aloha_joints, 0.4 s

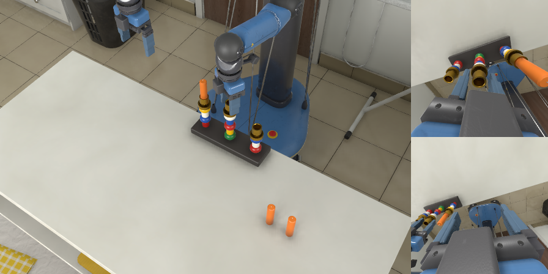R joints -21 48 66 0 -114 21, 638 2 326, 0 0 -100, 0 -100 0, 94. L joints 7 21 87 0 -108 -30, 549 277 181, -1 0 -100, -38 -92 0, 45. Torso joints 786. Camera 1276 889 1217, -44 -44 -78, -67 74 -4
[0.129, 0.360, 1.518, -0.004, -1.892, -0.522, 0.48, -0.372, 0.836, 1.153, 0.000, -1.989, 0.372, 1.00, 0.786]

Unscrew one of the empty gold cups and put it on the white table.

[0.130, 0.362, 1.517, -0.004, -1.893, -0.522, 0.41, -0.372, 0.836, 1.153, 0.000, -1.989, 0.372, 1.00, 0.786]
